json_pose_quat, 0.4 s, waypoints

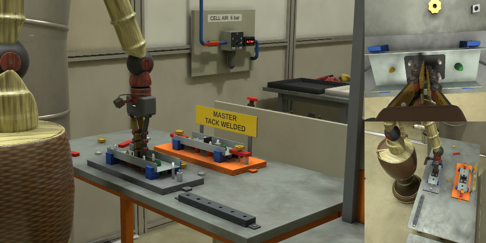R 438 21 67, 0 -1 -100, 22 -97 1, 2. Base. Camera -264 -1592 530, 45 87 -20, 89 -46 0
{"arm": {"position": [0.438, 0.021, 0.067], "rotation": [0.005, 0.994, 0.112, 0.001], "gripper": 0.002}, "base": [0.000, 0.000, 0.000]}

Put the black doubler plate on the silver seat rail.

{"arm": {"position": [0.438, 0.022, 0.066], "rotation": [0.006, 0.994, 0.112, 0.001], "gripper": 0.020}}
